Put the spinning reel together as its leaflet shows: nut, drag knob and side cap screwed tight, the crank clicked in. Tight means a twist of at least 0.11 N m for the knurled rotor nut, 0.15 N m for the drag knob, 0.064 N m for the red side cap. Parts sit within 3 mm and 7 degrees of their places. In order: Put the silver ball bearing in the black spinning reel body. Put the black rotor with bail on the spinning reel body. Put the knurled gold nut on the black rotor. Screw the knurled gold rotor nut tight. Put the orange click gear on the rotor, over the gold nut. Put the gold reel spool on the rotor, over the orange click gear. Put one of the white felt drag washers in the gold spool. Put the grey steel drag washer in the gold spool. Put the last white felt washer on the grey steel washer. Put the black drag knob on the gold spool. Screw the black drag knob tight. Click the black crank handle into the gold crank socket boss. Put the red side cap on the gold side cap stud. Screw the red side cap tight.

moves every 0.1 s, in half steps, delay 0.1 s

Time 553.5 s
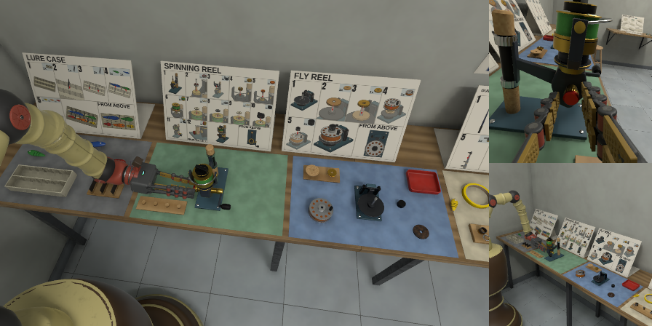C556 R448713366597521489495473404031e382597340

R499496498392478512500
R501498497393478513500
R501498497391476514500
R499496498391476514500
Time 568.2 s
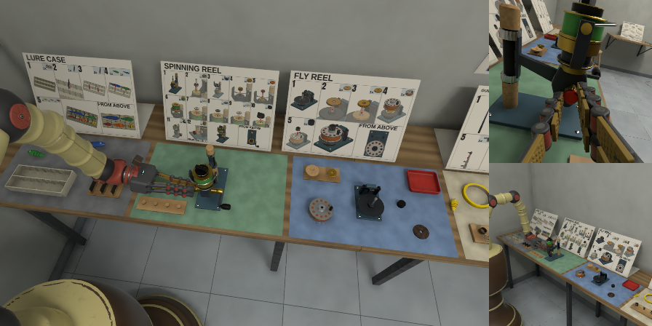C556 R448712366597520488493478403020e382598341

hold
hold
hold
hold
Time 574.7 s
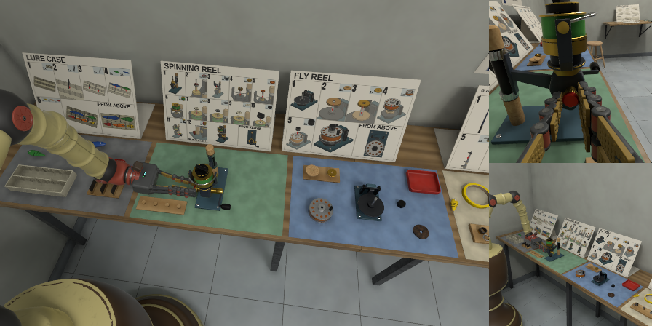C556 R450712366597521488488500401021e383598340

hold
R499498498514502498500
R499498498527506498500
R499498498533506498490
R499496498492498501500
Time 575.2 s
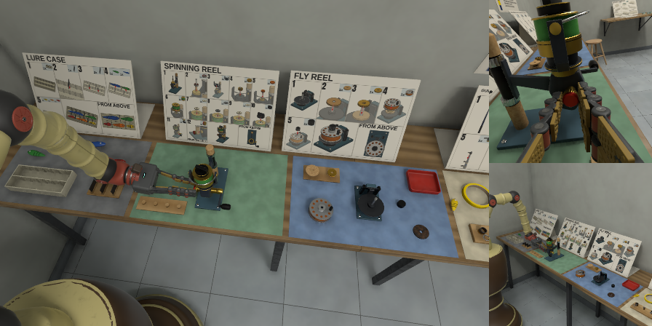C556 R450712366597521488486512402021e383598340

hold
hold
hold
hold
R499498498508502499500
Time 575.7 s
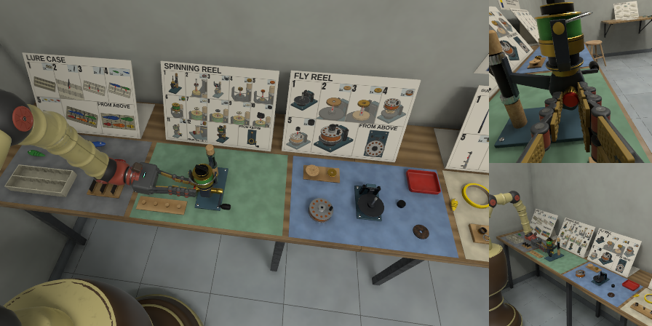C556 R450712366597520488487506401021e383598340

R499498498518502498500
R499498498522504497500
R499498498520504498500
R499498498513504500500
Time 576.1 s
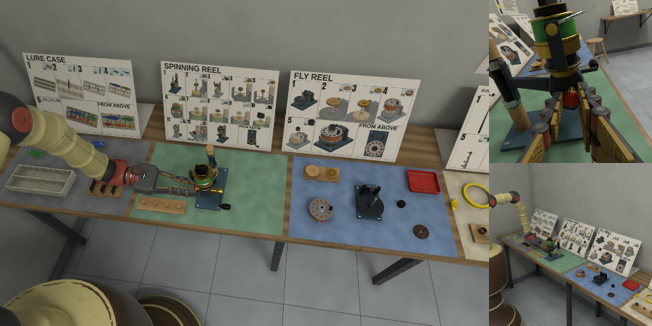C556 R450712366597520489486515402021e383598340

R499498498506502500500
hold
hold
hold
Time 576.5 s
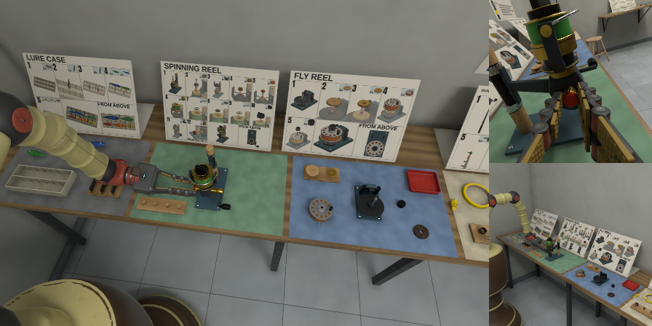C556 R450712366597520489485520403021e383598340

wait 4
R499496498508502499500
R499496498516504499500
R499496498518504498500
R499496498516504499500
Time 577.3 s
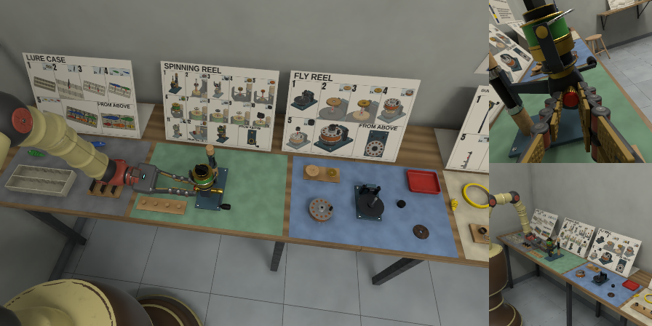C556 R450712366597520489484527405021e383598339

R499496498510504499500
hold
hold
R499496498502500499500
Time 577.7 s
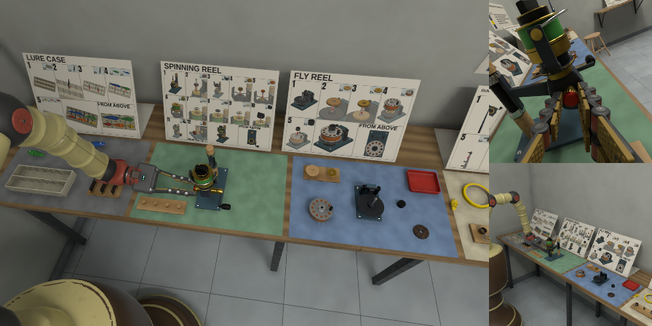C556 R450712366597520489482532407021e383598339

hold
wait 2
R499496498502502499514
R499496498502502499513
hold
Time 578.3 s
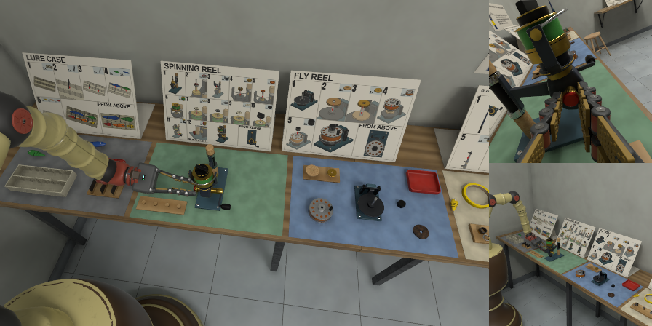C556 R450712366597520489482532407021e383599339

R499496498500500500500
hold
hold
hold
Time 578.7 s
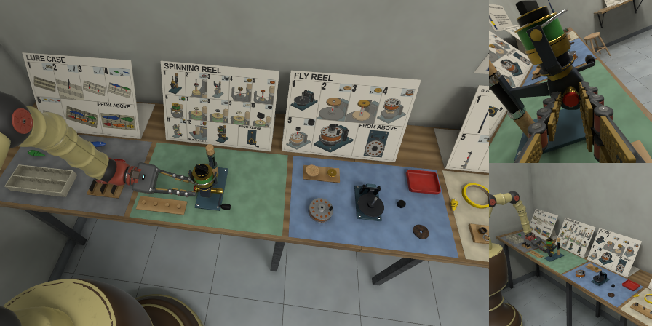C556 R450712366597520489482532407029e383598339

hold
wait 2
R493496498
R485492499
R473484500505502503500
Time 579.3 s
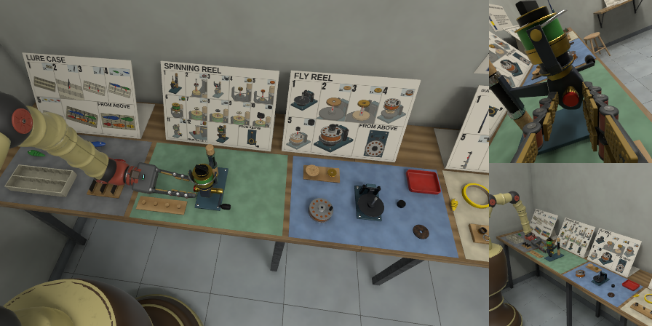C556 R449712366597520488482532407034e382599339

R463474503512504505540
R459458505524508509540
R459440503537514516540
R467420502553522521540
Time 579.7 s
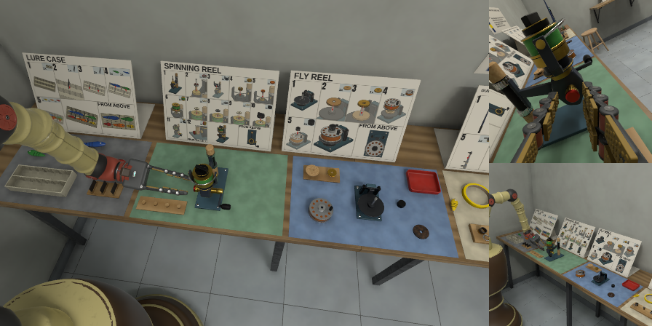C556 R442708367596524488479540411034e378593336

R473406502565528525540
R478398503571534525540
R480398502569538526540
R482410502560538525537
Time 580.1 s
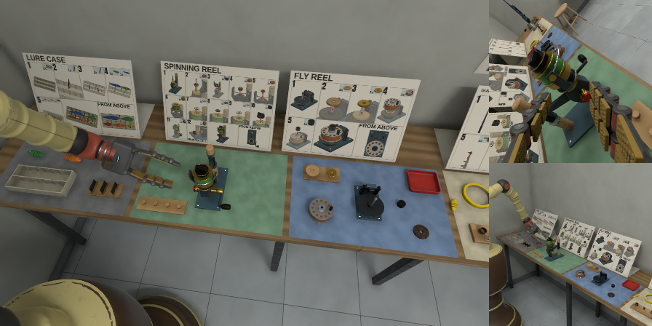C556 R436690368588545486456568441059e378570318

R486422502549534520500
R490446501534524514500
R494466502521516508500
R497484499509508503500
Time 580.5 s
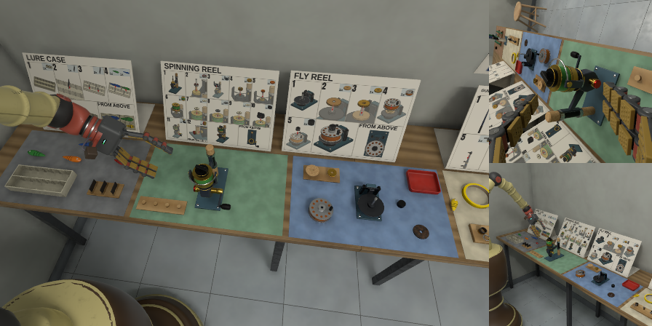C556 R432674369577562487436574480094e381557302

hold
R501496497
hold
hold
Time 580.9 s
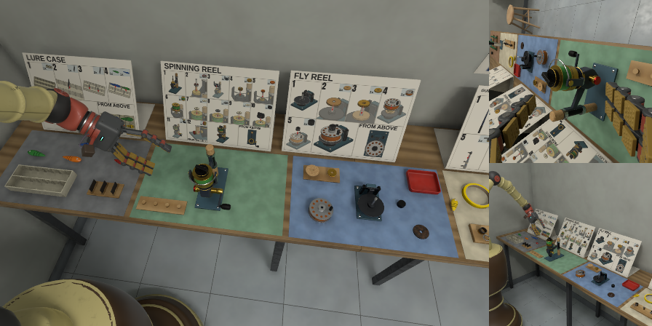C556 R432673369576564487435574485096e381556300

hold
hold
R503498497
hold
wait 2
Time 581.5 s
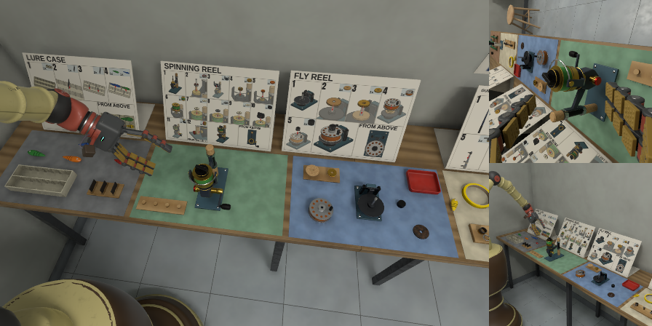C556 R432673369576564487435574485096e381556300

hold
hold
hold
hold
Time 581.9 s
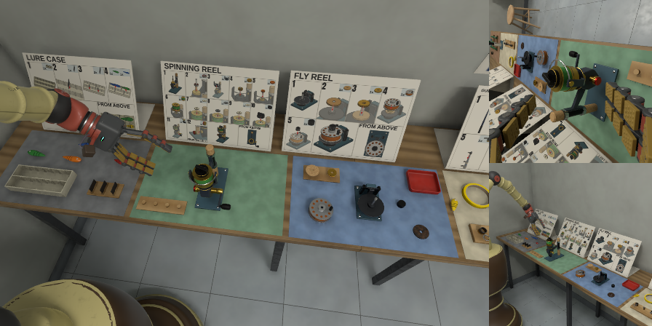C556 R432673369576564487435574485096e381556300

hold
hold
hold
hold
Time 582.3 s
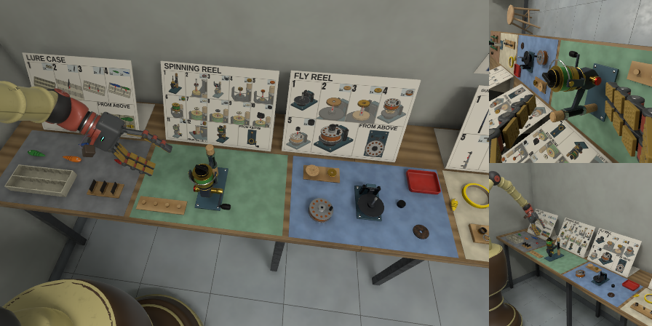C556 R432673369576564487435574485096e381556300

done
